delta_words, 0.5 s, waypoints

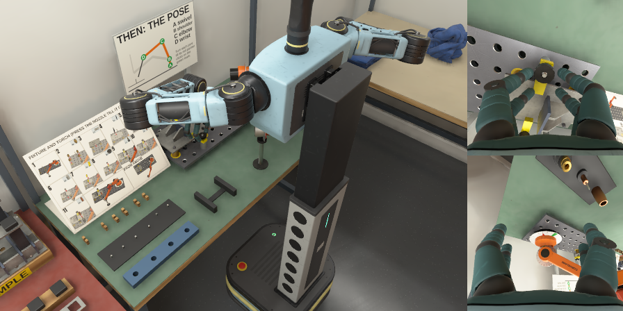R 310 946 1479, -50 87 6, -12 0 -99, 112, tips 19 -66 131, 19 66 131, -19 66 131, -19 -66 131. L -140 1029 1157, 0 100 0, -44 0 -90, 35, tips 19 26 131, 19 -25 131, -19 -25 131, -19 25 131. Base. Camera 1987, 0 70 71, 100 1 0

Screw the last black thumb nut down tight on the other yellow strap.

R right 0 tipaway 0t500500500i500500500m500500500r500500500 L right 3 down 1 near 21 ccw 71 open 1t500500500i500499500m500500500r500500499 B500500500
